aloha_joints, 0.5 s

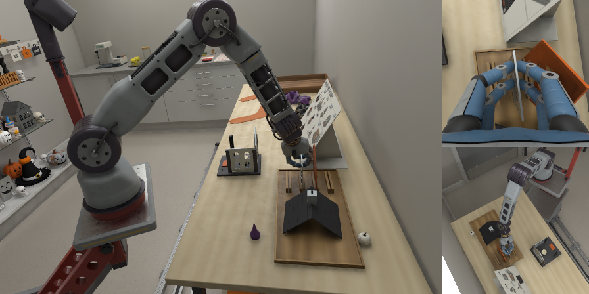R joints -2 50 105 92 19 -56, 836 104 108, 41 35 -84, 83 -53 18, 0, tips 18 -8 146, 18 7 146, -18 7 147, -18 -8 146. Torso joints 558. Base. Camera 358 -757 702, 18 87 -46, 96 -26 -12
[-0.031, 0.868, 1.826, 1.613, 0.339, -0.984, 0.00, 0.018, -0.008, 0.146, 0.018, 0.007, 0.146, -0.018, 0.007, 0.147, -0.018, -0.008, 0.146, 0.558, 0.000, 0.000, 0.000]

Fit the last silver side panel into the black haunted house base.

[-0.031, 0.791, 1.841, 1.438, 0.342, -0.799, 0.00, 0.018, 0.005, 0.139, 0.018, -0.011, 0.136, -0.018, -0.013, 0.137, -0.018, 0.011, 0.137, 0.558, 0.000, 0.000, 0.000]
